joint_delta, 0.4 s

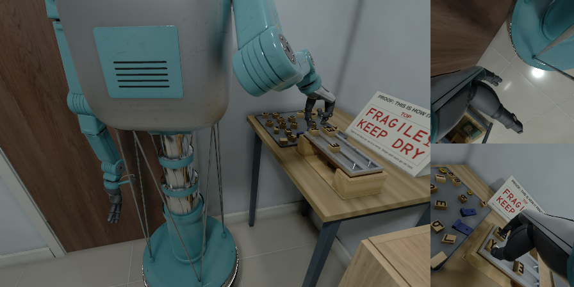R joints -64 0 40 142 4 -62 61, 57 -480 927, -1 -1 -100, 27 -96 1, 20, tips 15 23 124, 15 71 126, 7 43 74. L joints -10 5 -8 25 -6 -32 28, -73 279 542, -82 -3 -57, -54 -29 79, 96, tips 15 12 123, 21 -106 124, 4 -106 125. Torso joints 417. Base. Camera -648 -204 1268, 85 8 -52, 8 -100 -3

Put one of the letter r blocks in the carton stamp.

R487517514515525495492500t500499500i500499500m500500499 Lt500500500
